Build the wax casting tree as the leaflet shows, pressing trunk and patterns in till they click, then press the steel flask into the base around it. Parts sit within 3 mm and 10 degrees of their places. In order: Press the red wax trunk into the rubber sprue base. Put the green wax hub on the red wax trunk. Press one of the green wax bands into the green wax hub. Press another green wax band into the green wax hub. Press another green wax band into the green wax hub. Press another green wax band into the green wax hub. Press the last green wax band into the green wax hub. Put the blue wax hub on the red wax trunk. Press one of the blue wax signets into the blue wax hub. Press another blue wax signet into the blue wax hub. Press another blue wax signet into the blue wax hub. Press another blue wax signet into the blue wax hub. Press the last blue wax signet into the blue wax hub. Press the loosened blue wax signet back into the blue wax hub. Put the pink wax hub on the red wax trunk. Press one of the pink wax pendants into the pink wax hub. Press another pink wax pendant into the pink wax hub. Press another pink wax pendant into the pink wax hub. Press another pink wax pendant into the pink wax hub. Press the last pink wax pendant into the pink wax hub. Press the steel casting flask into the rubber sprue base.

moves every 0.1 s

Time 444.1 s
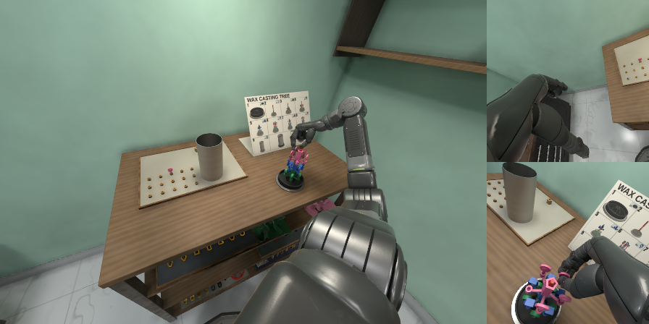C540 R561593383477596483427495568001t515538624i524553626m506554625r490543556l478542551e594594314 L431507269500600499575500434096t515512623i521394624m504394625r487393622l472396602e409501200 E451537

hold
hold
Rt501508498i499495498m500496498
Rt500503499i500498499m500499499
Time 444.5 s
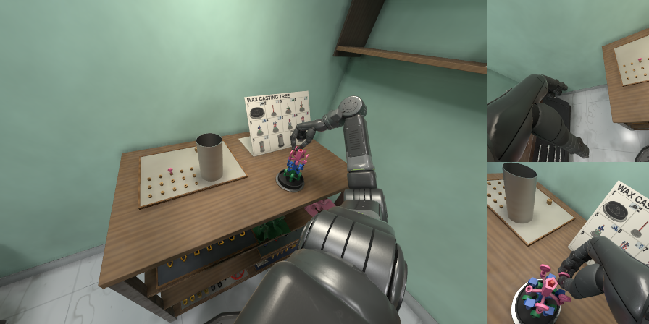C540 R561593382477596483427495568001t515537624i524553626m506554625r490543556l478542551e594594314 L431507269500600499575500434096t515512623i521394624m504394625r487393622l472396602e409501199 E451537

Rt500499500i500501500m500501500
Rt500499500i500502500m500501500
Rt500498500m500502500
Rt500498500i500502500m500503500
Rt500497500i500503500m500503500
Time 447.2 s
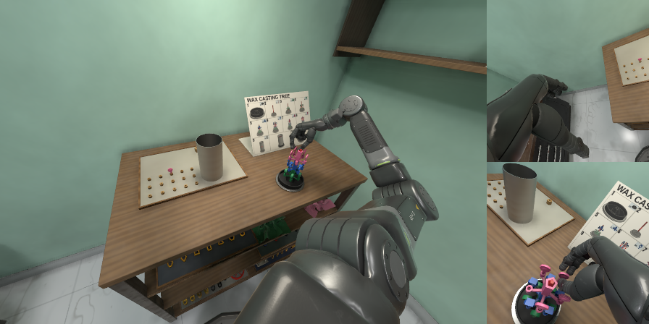C540 R561592382477596483427495568011t515534624i524560626m506560625r490540566l478540559e607579306 L431507269500600499575500434096t515512623i521394624m504394625r487393622l472396602e409501199 E451537

Re507479498
Re506479498
hold
hold
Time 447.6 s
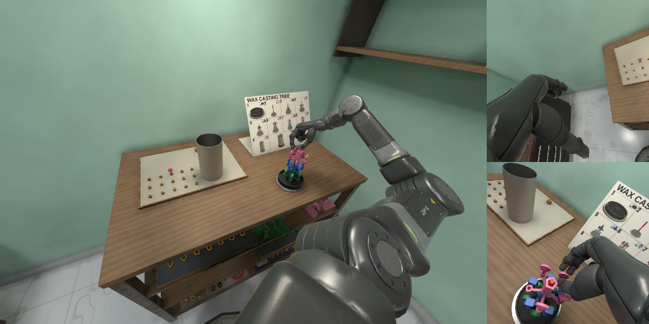C540 R561592382477596483427495568011t515534624i524560626m506560625r490540566l478540559e610572304 L431507269500600499575500434096t515512623i521394624m504394625r487393622l472396602e409501200 E451537

hold
Re499495504
hold
hold
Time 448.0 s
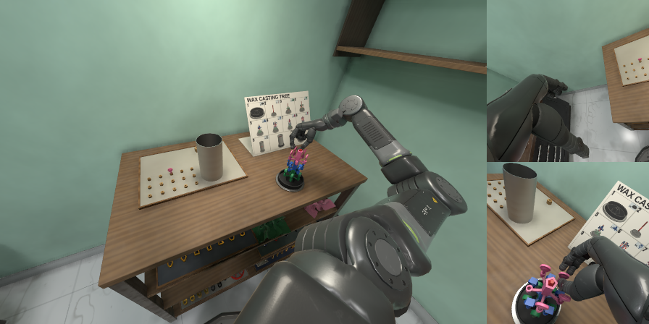C540 R561592382477596483427495568011t515534624i524560626m506560625r490540566l478540559e610571304 L431507269500600499575499434096t515512623i521394624m504394625r487393622l472396602e409501199 E451537

R500491498
R498483498e493503512
R491479499e490505516
R481481500t500497500i500503500m500503500e488505518
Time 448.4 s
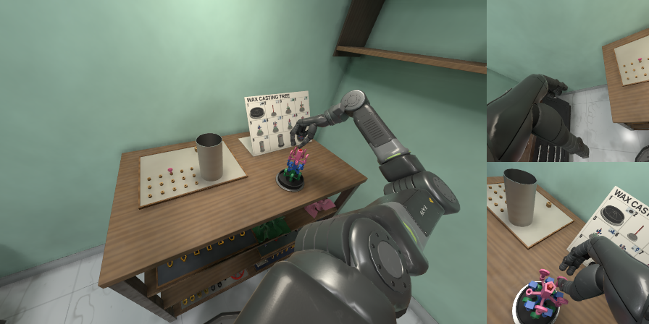C540 R560587382477596483427495568011t515534624i524560626m506560625r490540566l478540559e609572306 L431507269500600499575500434096t515512623i521394624m504394625r487393622l472396602e409500200 E451537

R466485498e486504521
R454488495m500503500e485506520
R446493489501501499500e488504516
R444496484503503497500e492497512
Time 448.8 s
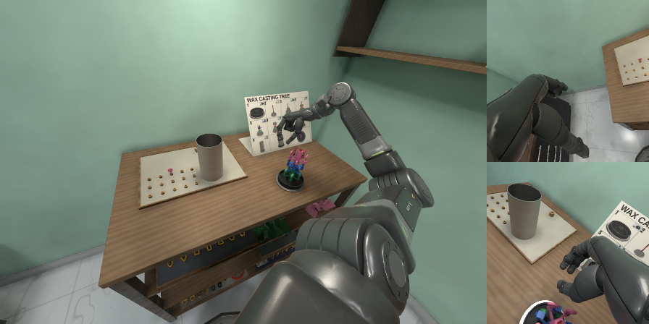C540 R544583381478596483427495568017t515531624i524563626m506563625r490540566l478540559e604575312 L431507269500600499575500434096t515512623i521394624m504394625r487393622l472396602e409501199 E451537

R444500479505504495500e495490510
R445502476506505494500
R445505473506505493500
R446507471507506492500
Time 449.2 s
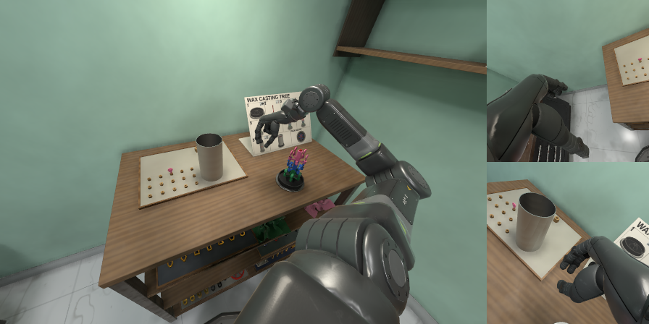C540 R523584373485598491431496573018t515531624i524563626m506564625r490540566l478540559e602571316 L431507269500600499575500434096t515512623i521394624m504394625r487393622l472396602e409501200 E451537

R446508470507506492500
R448509471507506492500
R448511471506506492500
R451511473506505492500
